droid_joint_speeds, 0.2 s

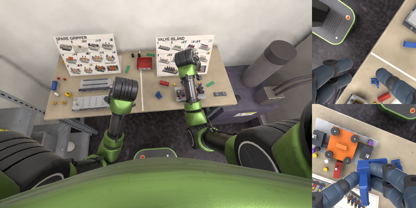R joints -8 10 108 -38 -100 -122, 536 -225 266, 1 0 -100, -45 89 0, 9, tips 0 -13 144, 12 13 146, -12 13 146. L joints -30 -4 140 -35 -109 -142, 382 114 349, -1 0 -100, 89 46 0, 32, tips 0 25 146, 12 -24 146, -12 -24 147. Torso joints 844. Base. Head -4 67. Camera 92 -4 965, 39 -3 -92, -7 -100 0

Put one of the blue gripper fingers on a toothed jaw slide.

[-0.03, 0.14, -1.00, -0.13, 0.05, 1.32, 1.00, 0.000, 0.000, 0.000, 0.000, 0.000, 0.000, 0.000, 0.000, 0.000, 0.00, 0.00, 0.00, 0.00, 0.00, 0.00, 0.75, 0.000, 0.000, 0.000, 0.000, 0.000, 0.000, 0.000, 0.000, 0.000, 0.000, 0.000, 0.000, 0.00, 0.00, 0.00]
